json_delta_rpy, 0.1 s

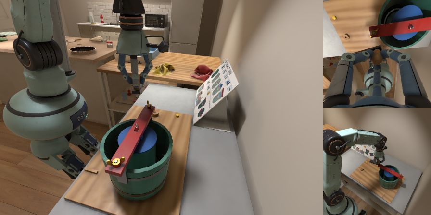R 397 -154 1099, 1 2 -100, -75 -66 -2, 19, tips 0 -18 145, 15 8 145, -15 9 145. Base. Camera 496 -586 1295, -3 83 -56, 100 6 4

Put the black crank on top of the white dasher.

{"arm": {"position": {"x": 0.0, "y": -22.8, "z": 0.6}, "rotation": {"roll": -0.1, "pitch": 0.0, "yaw": -1.3}, "grip": 0.03}}
